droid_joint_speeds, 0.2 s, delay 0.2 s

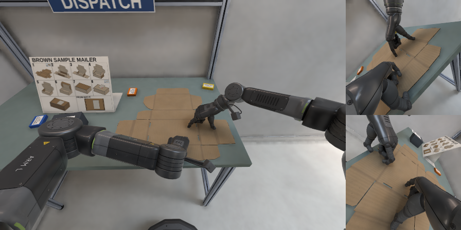R joints 90 41 -102 81 123 -52 -60, 516 -143 11, 1 2 -100, 9 100 2, 74, tips 15 -15 121, 15 105 123, 6 43 75, -10 40 66, -21 38 60. L joints 75 17 -97 122 27 -90 91, 375 -43 0, 10 -2 -99, -96 26 -10, 30, tips 16 -16 107, 16 -78 107, 6 -44 74, -10 -40 66, -21 -39 60. Torso joints 293. Base. Head -1 42. Camera 93 -2 507, 71 -1 -70, -1 -100 0

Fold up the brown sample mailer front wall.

[0.00, 0.01, 0.00, 0.02, -0.01, 0.01, 0.01, 0.38, 0.000, 0.000, 0.000, 0.000, -0.012, 0.006, 0.000, 0.000, 0.000, 0.000, 0.000, 0.000, 0.000, 0.000, 0.000, 0.10, 0.02, 0.13, 0.00, 0.16, -0.02, -0.09, 0.69, 0.000, 0.000, 0.000, 0.000, 0.000, 0.000, 0.000, 0.000, 0.000, 0.000, 0.000, 0.000, 0.000, 0.000, 0.000, 0.000, 0.000, 0.000, 0.00, 0.00, 0.00]
